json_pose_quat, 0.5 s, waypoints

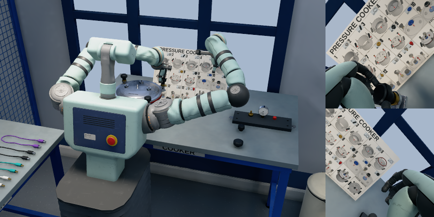R 473 -377 1141, 0 0 -100, 100 -5 0, 28, tips 13 11 90, 13 67 91, 5 36 62. L 509 -106 1034, 0 1 -100, -100 0 0, 19, tips 14 -16 91, 14 -59 91, 5 -36 60. Base. Camera -1154 -607 1924, 82 25 -52, 28 -96 -1
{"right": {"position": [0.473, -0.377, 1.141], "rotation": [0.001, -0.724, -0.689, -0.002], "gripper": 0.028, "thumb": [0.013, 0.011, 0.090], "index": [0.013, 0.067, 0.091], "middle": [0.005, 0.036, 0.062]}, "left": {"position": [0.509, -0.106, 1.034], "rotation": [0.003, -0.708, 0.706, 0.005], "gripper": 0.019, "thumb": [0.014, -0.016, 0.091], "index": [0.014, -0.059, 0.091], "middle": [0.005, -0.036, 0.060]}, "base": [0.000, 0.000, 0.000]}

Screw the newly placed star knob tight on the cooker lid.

{"right": {"position": [0.473, -0.378, 1.141], "rotation": [0.001, -0.726, -0.687, -0.002], "gripper": 0.027}, "left": {"position": [0.509, -0.108, 1.035], "rotation": [0.002, -0.232, 0.973, 0.001], "gripper": 0.004, "thumb": [0.014, -0.025, 0.089], "index": [0.016, -0.051, 0.088], "middle": [0.005, -0.036, 0.055]}}
